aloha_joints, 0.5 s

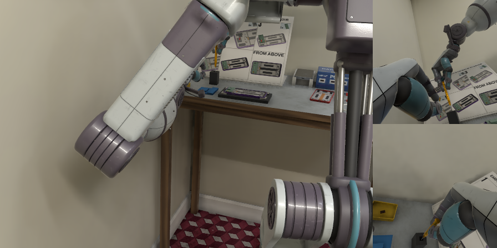R joints 121 3 -110 77 -93 33 -150, 750 319 963, -6 11 -99, 61 79 5, 0, tips 22 46 153, 25 67 155, 9 56 78. L joints 0 34 8 117 23 14 24, 608 361 907, 88 -31 -36, -41 -10 -91, 0, tips 22 -45 154, 25 -71 155, 9 -55 93. Torso joints 463. Base. Camera -817 214 1254, 92 13 -37, 15 -99 3
[-0.004, 0.596, 0.141, 2.039, 0.410, 0.239, 0.423, 0.00, 0.022, -0.045, 0.154, 0.025, -0.071, 0.155, 0.009, -0.055, 0.093, 2.105, 0.046, -1.916, 1.346, -1.631, 0.582, -2.613, 0.00, 0.022, 0.046, 0.153, 0.025, 0.067, 0.155, 0.009, 0.056, 0.078, 0.463, 0.000, 0.000, 0.000]

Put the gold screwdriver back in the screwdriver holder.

[-0.004, 0.596, 0.141, 2.039, 0.410, 0.240, 0.423, 0.00, 0.022, -0.045, 0.154, 0.024, -0.071, 0.156, 0.009, -0.055, 0.093, 2.083, 0.042, -1.929, 1.338, -1.654, 0.565, -2.604, 0.00, 0.024, 0.064, 0.147, 0.028, 0.049, 0.147, 0.009, 0.056, 0.079, 0.463, 0.000, 0.000, 0.000]
